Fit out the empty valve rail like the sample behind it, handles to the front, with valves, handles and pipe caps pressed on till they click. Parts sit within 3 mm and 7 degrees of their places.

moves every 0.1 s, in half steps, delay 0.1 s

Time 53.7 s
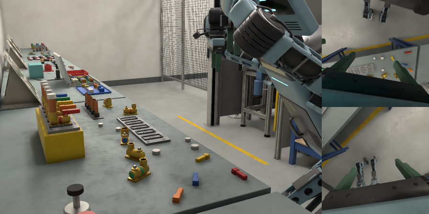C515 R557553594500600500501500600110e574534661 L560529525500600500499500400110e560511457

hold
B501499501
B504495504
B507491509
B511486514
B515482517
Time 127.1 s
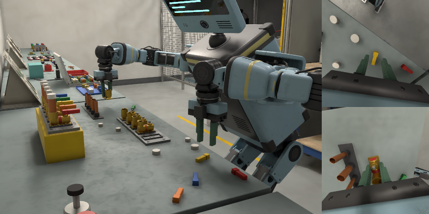C515 R430590648500600499586500551023e485549701 L533593483499600500572500430037e599546444

R530460435500522500500
R539484417500528500500
R545498410500532500500e470490464 Le500502500
R547500409500534500500 Le498492500
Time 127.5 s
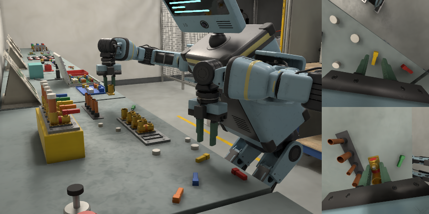C515 R438584633499600500594501534023e480547696 L533593483499600500572500430037e599546444

R545498408498536500500
R545498408498536500500
R545496408500536500500e465486442 Le500500502
R545496410500536500500
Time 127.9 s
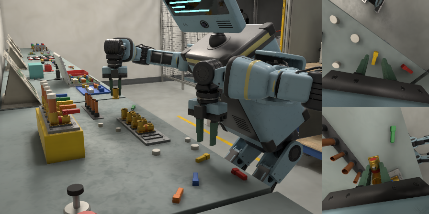C515 R448584613499600500600501508023e473545686 L533593483499600500572500430037e599546444

R545496410498536500500
R547498411498534500500
R547498411500534500500e472484421
R545500408500536500500
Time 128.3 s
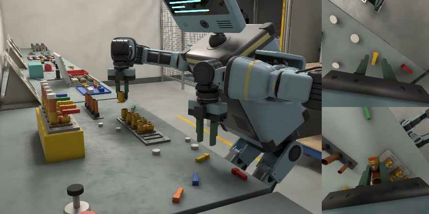C515 R458584593499600500598501482023e466543671 L533593483499600500572500430037e599546444

R543498408498536500500
R543498408498536500500e488484413
R545498408500536500500 Le498494500
R547498411500534500500
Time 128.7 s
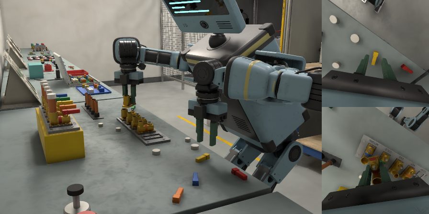C515 R466584576500600500591500459023e462540652 L533593483499600500572500430037e599546444

R547496411498534500500
R545498410498536500500
R545498410500536500500
R545498408500534500500
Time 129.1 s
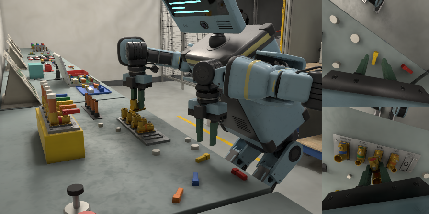C515 R477584553500600500575500434023e462537631 L533593483499600500572500430037e599546444

R545498408500534502500
R545498410498534501500
R541506417498534500500
R534518428498530500500
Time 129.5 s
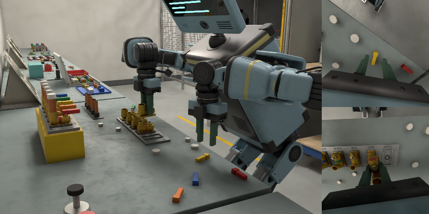C515 R486584536500600500558500419023e468535610 L533593483499600500572500430037e599546444

R522534454500522500500
R510546478500516500500
R502546492e499516494
R502538500
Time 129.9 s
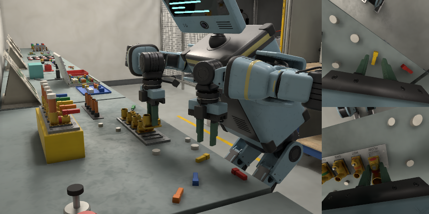C515 R491591525500600500542500409023e473539599 L533593483499600500572500430037e599546444

R502524500
R500514500
R500506500
hold
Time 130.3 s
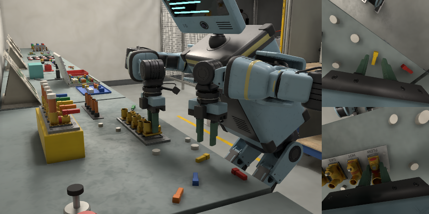C515 R491597524500600500542500409023e473541599 L533593483499600500572501430037e599546444

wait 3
R500502502
R500506502500502502500
R500508502
R502506500
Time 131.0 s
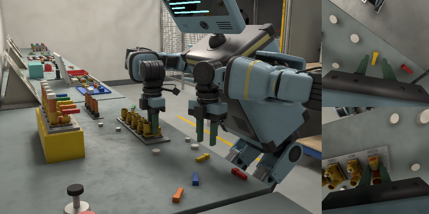C515 R491598525500600500541500409023e473542600 L533593483499600500572501430037e599546444

hold
hold
R500498500
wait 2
R500504500
R500510500
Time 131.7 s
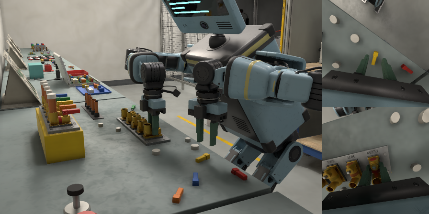C515 R491599525499600500541500409023e473542599 L533593483499600500572501430037e599546444

R502514500
R502510500
R502512500
R502514500
hold
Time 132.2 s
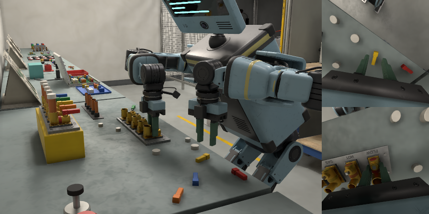C515 R491601525499600500541500409023e473543599 L533593483499600500572501430037e599546444

R502516500
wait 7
R500504500
R501508502
R501506502
R502502500
R502500500
R502496500
hold
hold
hold
hold
hold
R501494502
R501492502
R501490502
hold
hold
R502498500
hold
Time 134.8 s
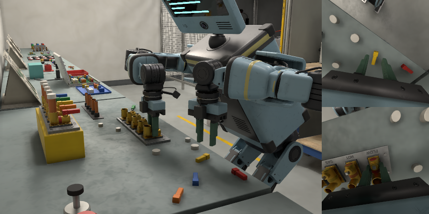C515 R491601525499600500541500409023e472543600 L533593483499600500572501430037e599546444

hold
hold
R500498500
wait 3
R500500500500500500521
hold
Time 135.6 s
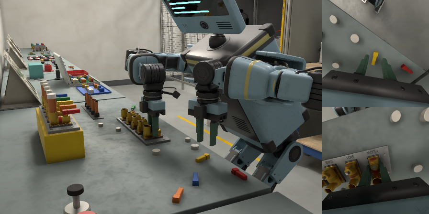C515 R491601525499600500541500409023e473543599 L533593483499600500572501430037e599546444

hold
hold
R500498500
R502490500
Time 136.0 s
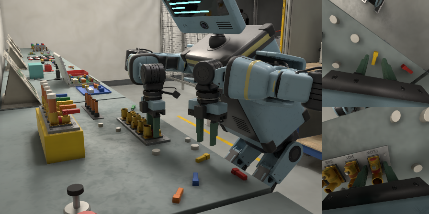C515 R491601525499600500541500409044e473543599 L533593483499600500572501430037e599546444

R502480500
R500468500
R499460504
R497450512
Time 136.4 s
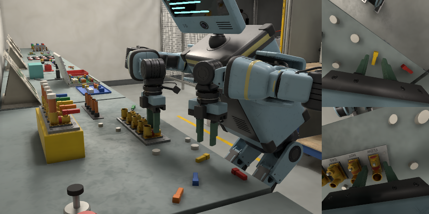C515 R491595525499600500541500409044e473541600 L533593483499600500572501430037e599546444

R493446527500498498503
R488462557500494498500
R480482582500488500496
R477494593500482500500
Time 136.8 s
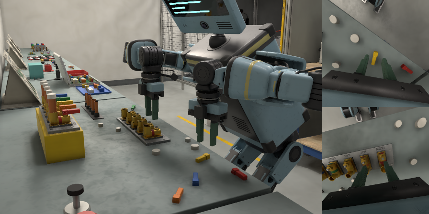C515 R489586534500600500544500410047e470536606 L533593483499600500572501430037e599546444

R479498596500478500500
R479502596502476499500
R477502595502474499500
R476502597500474498500
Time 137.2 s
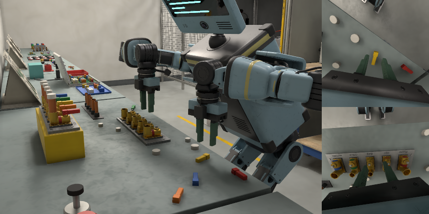C515 R485586554500600500558500419043e463536626 L533593483499600500572501430037e599546444

R478500600500476500503e494504601
R476500597502476500500
R475500595502474500494
R475502595500474498500
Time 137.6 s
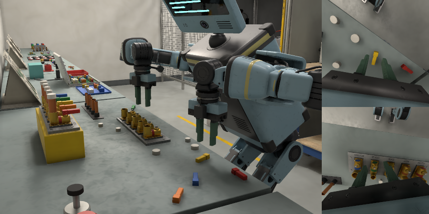C515 R479586576500600499573500431045e462538648 L533593483499600500572501430037e599546444

R477500595500476498500
R479500596502476500500
R479500594502476500500
R477500595502476500500e543508595
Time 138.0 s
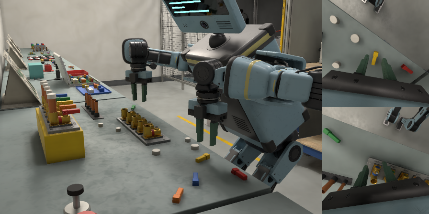C515 R475586594500600499583500444040e466542670 L533593483499600500572501430037e599546444

R477500595500474500503
R479498596500474498500
R479498596502476499496
R477498593502476500500
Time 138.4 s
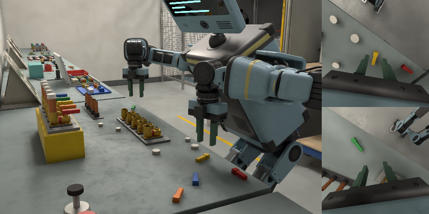C515 R469585618501600499593499463042e476545691 L533593483499600500572501430037e599546444

R478502589500474500500
R480510580500474500500
R484518564502476500500
R491528537502476500500
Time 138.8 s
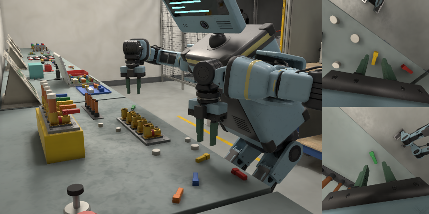C515 R465587636500600499598499481038e490548706 L533593483499600500572501430037e599546444

R497534514500478500503
R499530504500484500500
R500518500500492500497
R500506500500496500500
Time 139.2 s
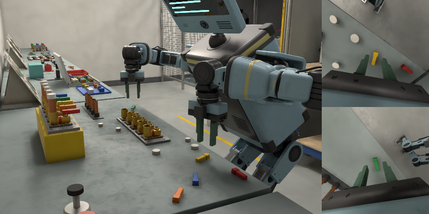C515 R464593639501600500600499495040e494550709 L533593483499600500572501430037e599546444

hold
R500500500
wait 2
L500504500500500500496
L500522498500502498500
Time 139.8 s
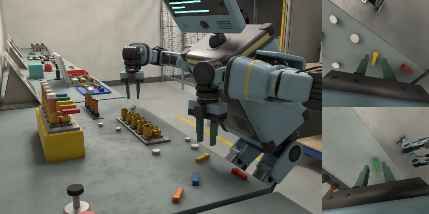C515 R464594639501600500600499497036e494550709 L533593483499600500572501430037e599546444

L500542498
L500550498
L502546499
L502528499
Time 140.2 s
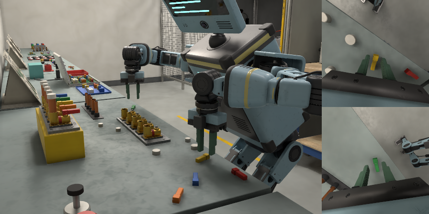C515 R464594639501600500600499497036e494550709 L533602482500600500571500430033e599548444

L500510500
hold
L500500500498502500467
hold
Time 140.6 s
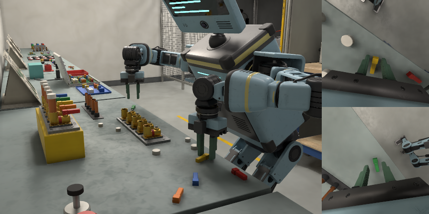C515 R464594639501600500600499497036e494550709 L533605482500600500571500429033e600549443

L500498500500500500500
hold
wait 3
L500498500
L500494500
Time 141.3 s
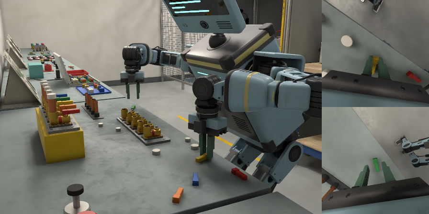C515 R464594639501600500600499497036e494550709 L533605482500600500571500429015e600549443

L500490500
L500488500
L500486500
L500482500
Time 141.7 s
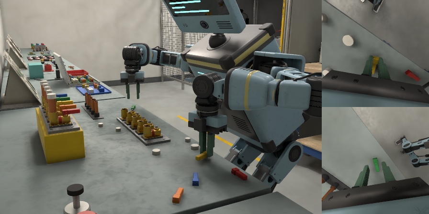C515 R464594639501600500600499497036e494550709 L533603482500600500571500429015e600549443

L500478502
L500474502
L498472500
L500470500500496500500
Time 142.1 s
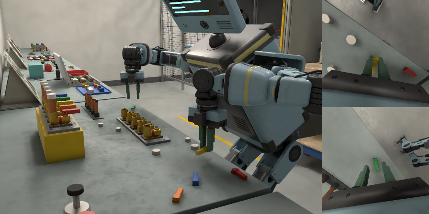C515 R464594639501600500600499497036e494550709 L533598482500600500571500429015e599548444

L500466502500492500500
L496462507500486500500
L491464510500480498500
L485470519500474500500
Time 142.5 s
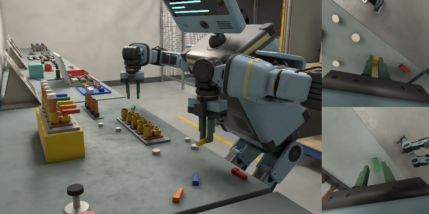C515 R464594639501600500600499497036e494550709 L533590483500600500575500434015e598545444

L479478526500468500500e467478502
L476486531500464500500
L475494535500462500500
L475498535500462500500
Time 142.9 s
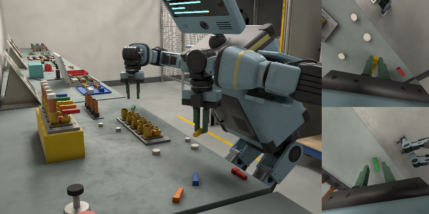C515 R464594639501600500600499497036e494550709 L529585488501600500588499453015e590541444

L475500535502462500500
L475500535502462500500
L475502535500464500500
L475502535500464500500
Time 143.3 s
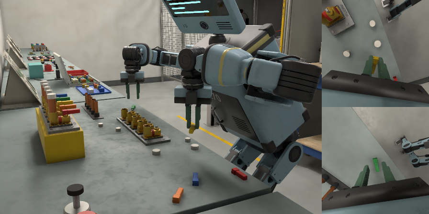C515 R464593639501600500600499497036e494550709 L523585496501600501598499480015e581539446

L473500533500462502500
L475500533500462502500e459484515
L475500535500462500500
L475500535500462500500
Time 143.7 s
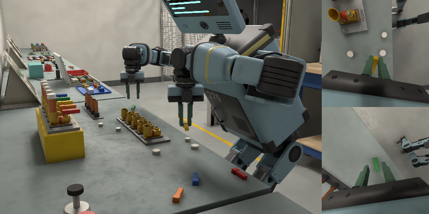C515 R464593639501600500600499497036e494550709 L518585504500600500600500508015e571537448

L475500535502462500500
L475500535502464500500
L475500535500464500500e462482522
L475500535500462500500
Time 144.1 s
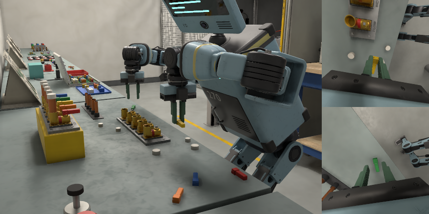C515 R464594639501600500600499497036e494550709 L512585511500600501593499536015e562534452

L475498535500462502500
L475500533500462500500
L475500533500464500500
L473500535500464500500
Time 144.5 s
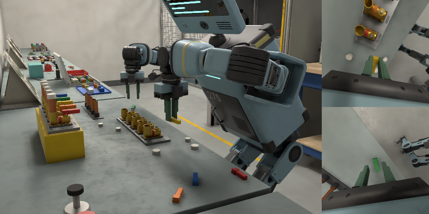C515 R464593639501600500600499497036e494550709 L507585519500600500579500561015e553531457

L475500535500462500500
L475500535500462500500
L475500535500464502500e470484530
Re500494500 L475498535500464502500
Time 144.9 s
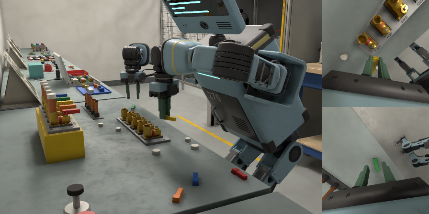C515 R464594639501600500600499497036e494550709 L501585526500600500559499581015e545529463

L477498536500462500500
L475500533500462500500
L475502533500462500500
L475498535502462500500
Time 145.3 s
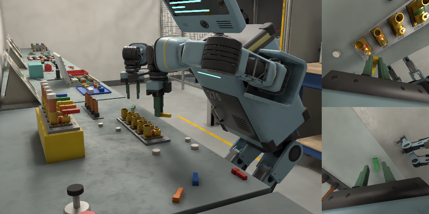C515 R464594639501600500600499497036e494550709 L496585534500600500534500594015e539526470

L475500535500464500500
L475500533500464500500
L475500533500462502500
L475500533500462502500
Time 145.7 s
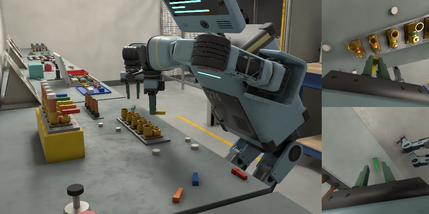C515 R464594639501600500600499497036e494550709 L491585541500600500509500600015e533525478

L475500533500464500500
L478500532500464500500
L478502530500466500500
L481502528500472500500
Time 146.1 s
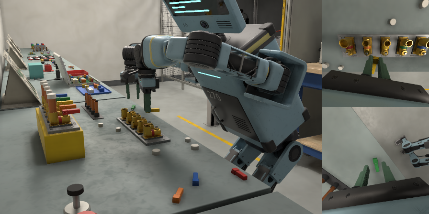C515 R464594639501600500600499497036e494550709 L485585549500600500477500597015e528523485

L482504524500478500500
L485508519500484500500
L488512514502490500500
L494514509
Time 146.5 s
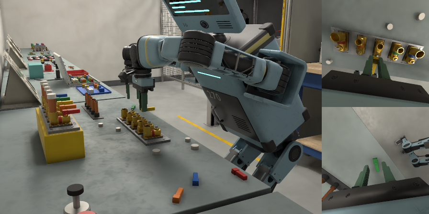C515 R464594639501600500600499497036e494550709 L481586554500600500460500592015e525523491

L497514503
L500512500
L500510500
L500508500
